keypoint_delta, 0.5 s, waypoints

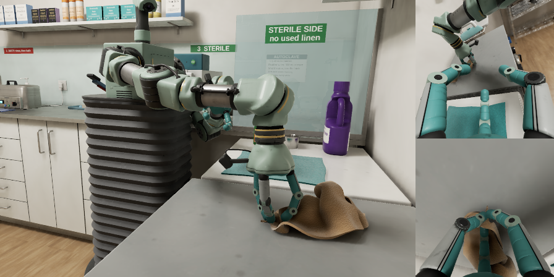R 135 273 542, 6 99 -10, 53 6 85, 10, tips 0 -2 148, 9 6 148, -24 12 146. L 38 113 848, -7 34 -94, -100 0 7, 59, tips 0 38 147, 33 -19 147, -33 -19 147. Camera 1142, 0 21 98, 100 -2 0

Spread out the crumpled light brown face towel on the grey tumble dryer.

R478414517512496484510499500t500523484i470483476m528485485 L500500500495500500504500499i500500500m500500500
